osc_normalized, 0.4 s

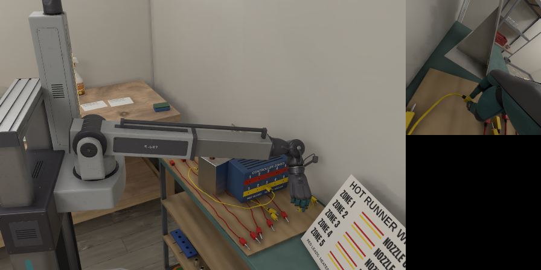R 812 -100 900, 7 8 -99, -1 -100 -8, 0, tips 15 40 121, 16 60 122, 7 32 70, -7 28 63, -17 31 56. Base. Camera 249 -1257 1884, 13 87 -48, 99 -14 1

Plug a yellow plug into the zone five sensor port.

[-0.059, 0.063, -0.022, 0.026, -0.021, -0.432, 1.00, 0.000, 0.000, 0.000, 0.000, 0.000, 0.000, 0.000, 0.000, 0.000, 0.000, 0.000, 0.000, 0.000, 0.000, 0.000, 0.000, 0.000, 0.000]
